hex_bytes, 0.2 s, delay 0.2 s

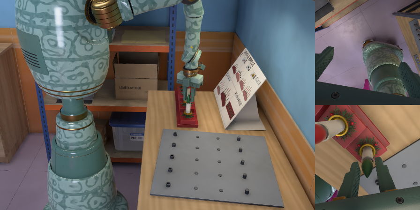R 155 714 1425, 1 100 0, 86 0 -50, 27. L -298 578 1891, 0 100 0, 73 0 -69, 110. Base. Camera 849, 1 47 88, 100 -1 0

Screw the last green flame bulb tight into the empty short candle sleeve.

7FD7FE7F67FF8007F7DFE800800800800800800000800800800
